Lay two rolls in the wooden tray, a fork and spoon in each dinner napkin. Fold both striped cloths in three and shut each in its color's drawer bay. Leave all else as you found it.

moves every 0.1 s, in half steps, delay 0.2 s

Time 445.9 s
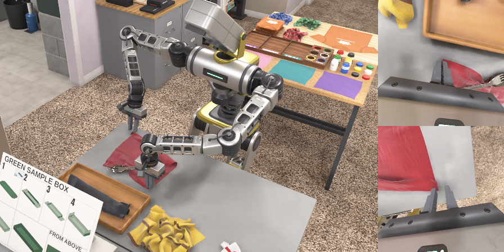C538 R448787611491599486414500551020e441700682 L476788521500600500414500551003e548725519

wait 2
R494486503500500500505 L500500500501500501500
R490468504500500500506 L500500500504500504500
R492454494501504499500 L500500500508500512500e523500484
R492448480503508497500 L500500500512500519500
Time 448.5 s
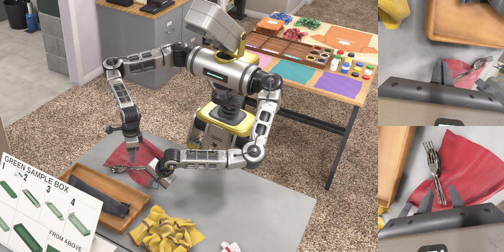C538 R456777547500600501477499597035e431710613 L476787521461589524424454546003e570733511

hold
hold
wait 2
R503504500500500500503
R506510500500500500496
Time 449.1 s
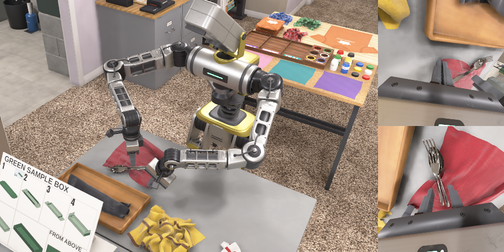C538 R456778547500600501479499598035e432710613 L476787521461589524424455546003e570733511

R508516500
R510518499500498500500
R507520499
R503522500500500500497
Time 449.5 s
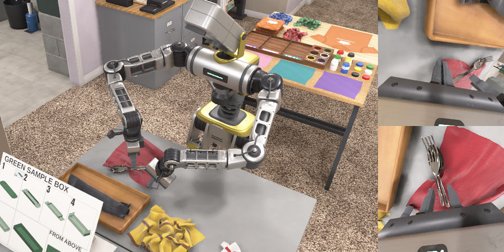C538 R457781547500600501478499598031e432712612 L476787521461589524424455546003e570733511

R500524500
R500522500
R500518500
R500512500
